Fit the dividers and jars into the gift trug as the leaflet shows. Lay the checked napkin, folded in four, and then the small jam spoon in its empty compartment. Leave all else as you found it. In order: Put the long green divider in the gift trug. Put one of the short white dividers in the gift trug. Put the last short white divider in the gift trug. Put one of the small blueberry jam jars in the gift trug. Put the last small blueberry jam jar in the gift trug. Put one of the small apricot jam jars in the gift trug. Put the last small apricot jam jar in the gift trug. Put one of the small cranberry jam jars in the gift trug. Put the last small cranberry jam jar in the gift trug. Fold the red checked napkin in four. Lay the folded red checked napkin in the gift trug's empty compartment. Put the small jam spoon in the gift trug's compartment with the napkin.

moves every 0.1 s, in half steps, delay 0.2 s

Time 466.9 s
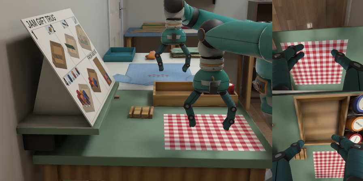C517 R535573561501600500600499494069t500457646i512543647m488542647e560534628 L546590455502600500401501514070t500544646i512457646m488457647e585529391

L484526456500490500500
L491514476500494500500
L497504494
L500500500
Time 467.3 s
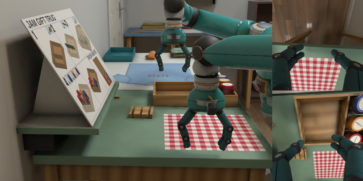C517 R535573561501600500600499494069t500457646i512543647m488542647e560534628 L542597445502600500400502506070t500544646i512457646m488457647e591530389

hold
hold
B498496500
B493489500
B488481500
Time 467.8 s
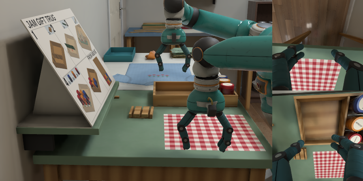C517 R535573561501600500600499494069t500457646i512543647m488542647e560534628 L542597444501600500400501506070t500544646i512457646m488457647e591530389

B484474500
B482471500
B482472500
B485475500
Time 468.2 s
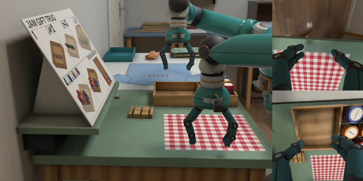C517 R542573571501600500600499494069t500457646i512543647m488542647e567534638 L549597455501600500400501506070t500544646i512457646m488457647e598530399

B489481500
B494490500
hold
hold
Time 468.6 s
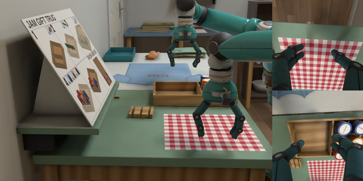C517 R548573579500600500600500494069t500457646i512543647m488542647e572534645 L555596463501600500400501506070t500544646i512457646m488457647e603530406

hold
hold
hold
hold
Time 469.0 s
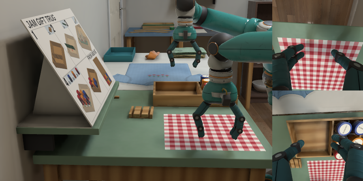C517 R547573579501600500600499494069t500457646i512543647m488542647e573534646 L555597462501600500400501506070t500544646i512457646m488457647e604530407

hold
R496508479
R494516455
R488524429
R485530409
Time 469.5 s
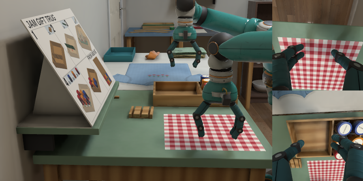C517 R547575576501600500600499494069t500457646i512543647m488542647e570535642 L555597463501600500400501506070t500544646i512457646m488457647e604530407

R484536396e454512411
R488538392e460512405
R501538390e468514408
R516540392e475514407
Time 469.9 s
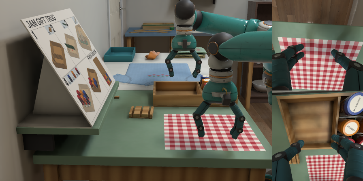C517 R544580559501600501600499494069t500457646i512543647m488542647e562537628 L555597463501600500400501506070t500544646i512457646m488457647e604530407

R535538395
R548538401498500499500
R550536409
R547530418
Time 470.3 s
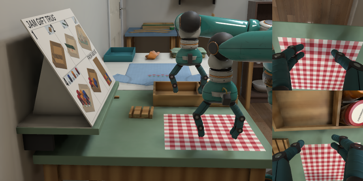C517 R547589535501600501600499493069t500457646i512543647m488542647e556540608 L555597463501600500400501506070t500544646i512457646m488457647e604530407

R536524438
R524516458
R513508477
hold
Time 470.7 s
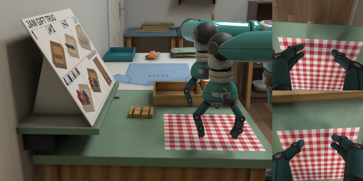C517 R556595518501600500600499493069t500457646i512543647m488542647e556543591 L555597462501600500400501506070t500544646i512457646m488457647e604530407

hold
hold
R495506504 L497508505
R492510509500502500500 L495516513
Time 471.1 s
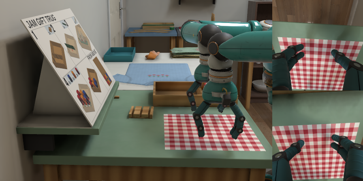C517 R558596515501600500600499493069t500457646i512543647m488542647e556544589 L555597463501600500400501506070t500544646i512457646m488457647e604530407

R491512511 L494518515
R494510510 L495514513
R497506505 L496508507
hold
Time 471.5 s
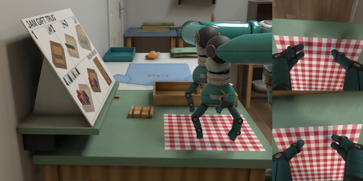C517 R556599517501600500600499492069t500457646i512543647m488542647e555545591 L554600465501600500400501506070t500544646i512457646m488457647e600531408

hold
hold
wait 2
R500504500 L500504500
R500508500499502502500 L501508498
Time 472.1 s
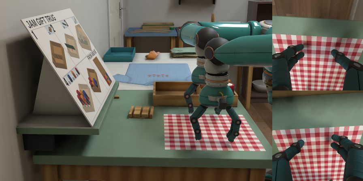C517 R556599517501600500600499492069t500457646i512543647m488542647e555546591 L553600466501600500400501506070t500544646i512457646m488457647e600531408

R502510501 L501510498500502500500
R502510501e500496504 L500510500
R500510500e500498504 L500510500
R498508499 L500510500
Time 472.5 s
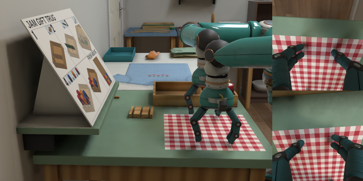C517 R556601517501600500600499492069t500457646i512543647m488542647e555546591 L554602465501600500400501507070t500544646i512457646m488457647e600531408

R500510500 L500510500
R500510500 L500510500
R500500500 L500500500
hold
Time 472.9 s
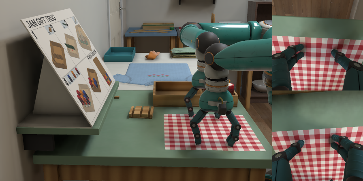C517 R556603517501600500600499492069t500457646i512543647m488542647e555547591 L553604465501600500400501507070t500544646i512457646m488457647e599532408

hold
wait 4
R500502500 L500502500
R500504500 L500504500
R500508500 L500506500
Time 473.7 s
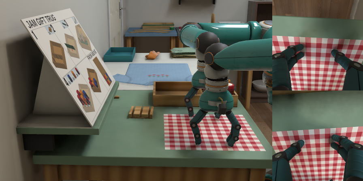C517 R556602517501600500600499492069t500457646i512543647m488542647e555547591 L553604465501600500400501507070t500544646i512457646m488457647e599532408

R500508500
R500506500
Rm500501500
R498506499500500500500
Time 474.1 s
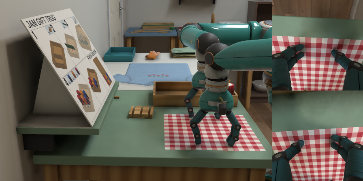C517 R556603517501600499600499492069t500457646i512543646m488542647e555547591 L553604465501600500400501507070t500544646i512457646m488457647e599532408

hold
R500506500t500501500i500498500m500499500 Lt500498500i500502500m500502500
Rt500510500i500490500m500490500 Lt500490500i500510500m500510500
Rt500512500i500488500m500488500 Lt500488500i500512500m500512500
Rt500512500i500488500m500488500 L500508500499500497500t500488500i500512500m500512500
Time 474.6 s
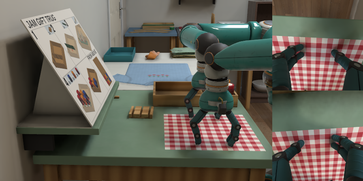C517 R556603517501600499600499492068t500457646i512542646m488542647e555547592 L553604465501600500400501507069t500544646i512458646m488457647e599532408

Rt500511500i500489500m500489500 Lt500488500i500511500m500512500
Rt500504499i500498500m500497500 L501506498t500496500i500502500m500502500
R500508500501500498500t500507498i500495499m500495499 Lt500492498i500505499m500505499
Rt500507498i500495499m500495499 Lt500492498i500505499m500505499
